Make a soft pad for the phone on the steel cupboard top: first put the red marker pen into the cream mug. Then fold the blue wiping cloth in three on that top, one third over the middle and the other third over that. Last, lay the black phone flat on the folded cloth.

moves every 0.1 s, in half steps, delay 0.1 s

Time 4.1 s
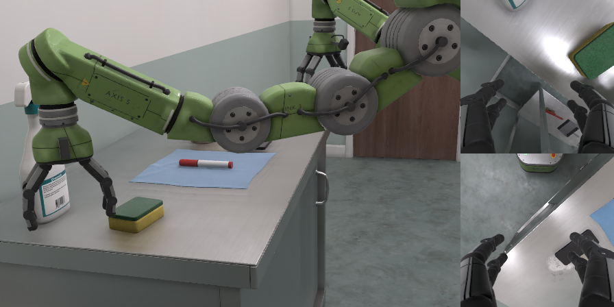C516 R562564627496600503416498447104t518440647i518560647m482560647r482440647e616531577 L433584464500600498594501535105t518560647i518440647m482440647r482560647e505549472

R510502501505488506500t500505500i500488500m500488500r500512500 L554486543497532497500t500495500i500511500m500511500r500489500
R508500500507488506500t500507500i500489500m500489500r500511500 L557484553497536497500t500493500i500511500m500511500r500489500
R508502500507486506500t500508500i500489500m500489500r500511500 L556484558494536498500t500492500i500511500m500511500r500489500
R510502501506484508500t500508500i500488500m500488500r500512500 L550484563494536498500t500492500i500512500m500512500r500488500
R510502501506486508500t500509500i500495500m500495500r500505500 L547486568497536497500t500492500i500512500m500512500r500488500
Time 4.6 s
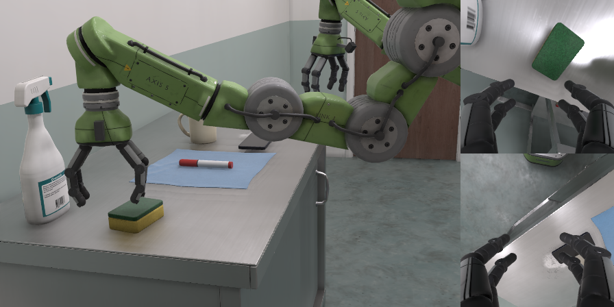C516 R563564628490599507423497437077t518450647i518543647m482543647r482457647e619537575 L447581477499600494600502504077t518550647i518457647m482457647r482543647e520547480

R508502500508486507500t500509500i500495500m500495500r500505500 L544486569497536497500t500491500i500512500m500512500r500488500
R508502500508486507500t500509500i500497500m500497500r500503500 L540486570496538499500t500491500i500506500m500506500r500494500
R508502500506486508500t500502499i500495499m500495499r500505499 L535488573496538499500t500489500i500506500m500506500r500494500
R510502503506486508500t500509498i500482496m500482496r500518496 L532490574496536499500t500488500
R510502503506486508500t500504500i500499500m500499500r500501500 L530488574498536501500t500497499i500506499m500506499r500494499
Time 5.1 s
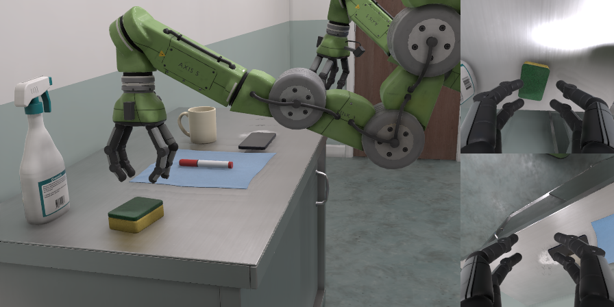C516 R565565629482598512433497426056t518462647i518535647m482535647r482465647e622543574 L458577496496599490595501470050t518536647i518470647m482470647r482530647e531544489

R510502501507486506500t500508500i500492499m500492499r500508499 L528490575498536501500t500490497i500517495m500517495r500483495
R510502501507486506500t500499501i500508502m500508502r500492502 L525492576498536499500t500499500i500501500m500501500r500499500
R508502500506486508500i500506501m500506501r500494501 L523492578500536500500t500492499i500508498m500508498r500492498
R508502502506486508500 L521494577499536502500t500500501i500492502m500492502r500508502
R510502503506486508500 L518496578499536502500
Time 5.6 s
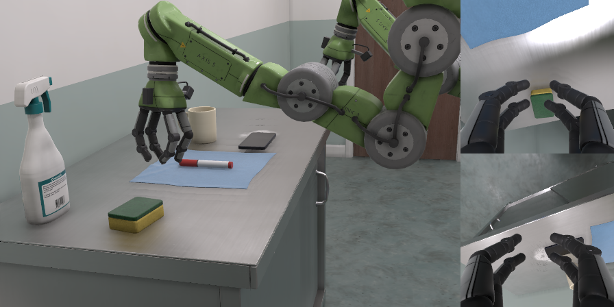C516 R566566630474595515443497418048t518467646i518531646m482531646r482469646e626549573 L464575517492599490579500439031t518527646i518480645m482480645r482520645e536543497

R510502503506486508500 L518496580499536502500
R508502500507486506500 L516498580499538502500e502494536
R510502501507486506500 L512502579500538500500e500492535
R510502501506486508500 L511504576500536500500
R508502502506486508500 L509506576501536502500
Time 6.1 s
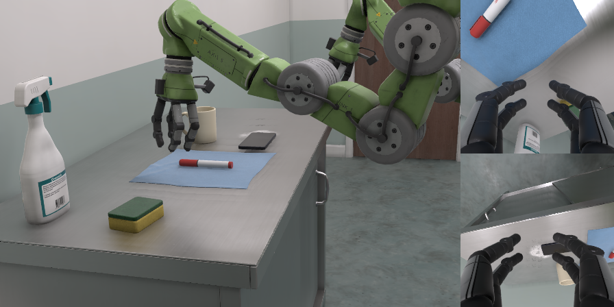C516 R568567631465592516455499411052t518466646i518534647m482534647r482466647e629555573 L468575539488599492553499416036t518526646i518474646m482474646r482526646e537542506

Re523474480 L508508578501536502500
Re518468480 L506512579501536502500
R504498499 L502518578501536502500
Re516466480 L501522573502536501500
Re518464480 L501524567502538501500
